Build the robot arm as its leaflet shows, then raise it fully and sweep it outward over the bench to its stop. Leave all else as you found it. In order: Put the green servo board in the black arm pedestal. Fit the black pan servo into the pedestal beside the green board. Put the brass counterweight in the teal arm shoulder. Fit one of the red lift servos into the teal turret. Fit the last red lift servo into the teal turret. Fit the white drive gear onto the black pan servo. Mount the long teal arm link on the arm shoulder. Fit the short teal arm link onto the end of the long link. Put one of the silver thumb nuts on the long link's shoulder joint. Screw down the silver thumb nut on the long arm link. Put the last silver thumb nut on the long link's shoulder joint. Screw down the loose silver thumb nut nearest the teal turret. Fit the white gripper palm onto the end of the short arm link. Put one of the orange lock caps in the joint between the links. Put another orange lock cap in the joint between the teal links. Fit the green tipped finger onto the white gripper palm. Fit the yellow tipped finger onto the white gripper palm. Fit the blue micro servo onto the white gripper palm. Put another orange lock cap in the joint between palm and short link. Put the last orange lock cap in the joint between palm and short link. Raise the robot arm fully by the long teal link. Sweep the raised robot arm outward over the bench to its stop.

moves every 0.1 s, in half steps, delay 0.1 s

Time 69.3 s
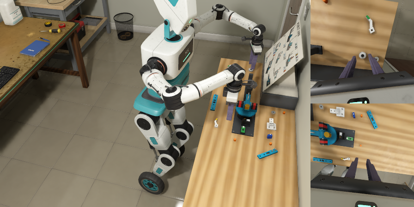C542 R578766518501600500471500404033e508710491 L649803677500600500503500600049e593727725

R411490422e407514482
R412494419e408516488
R414496417e413522494
R421496426
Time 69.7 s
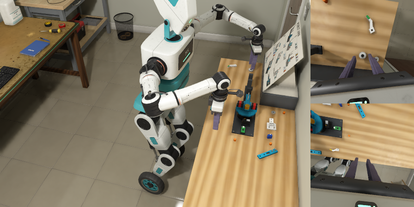C542 R559763500501600500471500404033e487714487 L649803677500600500503500600049e593727725

R437496441
R455496457
R468496469
R482498480
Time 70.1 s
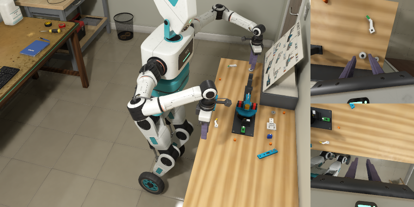C542 R545762487501600500471500404033e473719487 L649803677500600500502500600049e593727725

hold
R498500498
hold
hold
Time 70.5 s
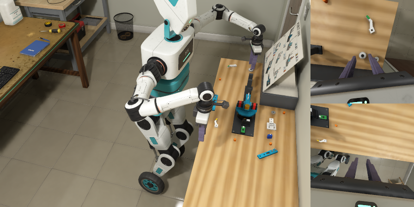C542 R543762484500600500471500404033e471719487 L649803677500600500502500600049e593727725

L500514502
L500528502498502500500
L500534502
L502530502
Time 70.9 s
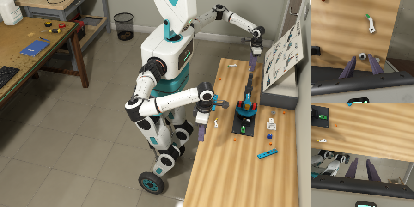C542 R543762484500600500471500404033e471719487 L649807677500600500503500600049e593727725

L502522500
L500512500
hold
hold
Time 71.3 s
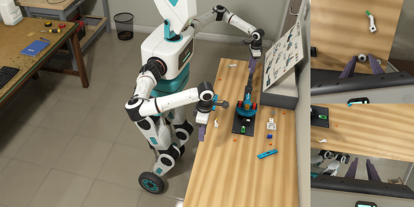C542 R543762484500600500471500404033e471719487 L649811677500600500503500600049e594728725

hold
L500500500500500500460
L500500500500500500460
L500500500500500500460
hold
L500500500500500500464
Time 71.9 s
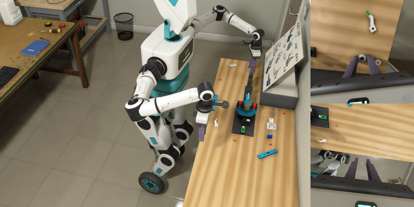C542 R543762484500600500471500404033e471719487 L649811677500600500503500600029e593728725

hold
L500494500
L500482500
L500470500
L500464500
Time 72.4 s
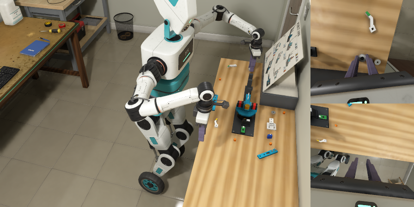C542 R543762484500600500471500404033e471719487 L649810677500600500503501600028e593728725

L500468502
L498478502
L500488500
hold
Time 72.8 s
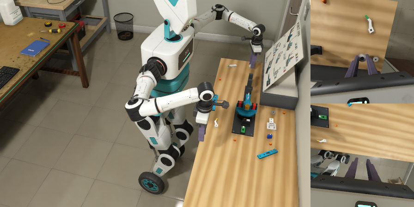C542 R543762484500600500471500404033e471719487 L649803677500600499503501600028e592727726

hold
hold
L498488496
L495472491
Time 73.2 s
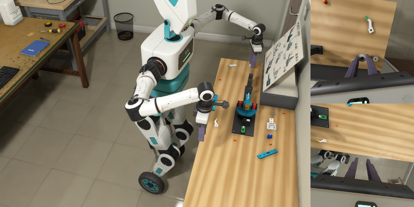C542 R543762484500600500471500404033e471719487 L649802677500600500503500600028e593727726

L492460479e502482496
L486454463
L477448440
L471448419
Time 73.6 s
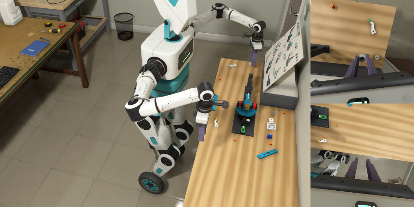C542 R543762484500600500471500404033e471719487 L648794673500600499503501600028e593724725

L467452405
L464458397500498500500
L462464396500494500500
L460468396500488502500e535472436
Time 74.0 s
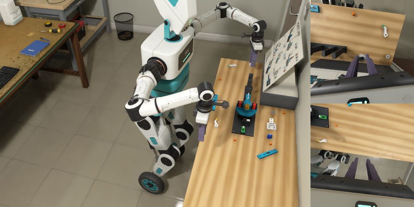C542 R543762484500600500471500404033e471719487 L641784653500600500503500600028e600720716

L460472394498484500500e532466428
L462474394498482500500
L462478396498478500500
L464480395498474500500
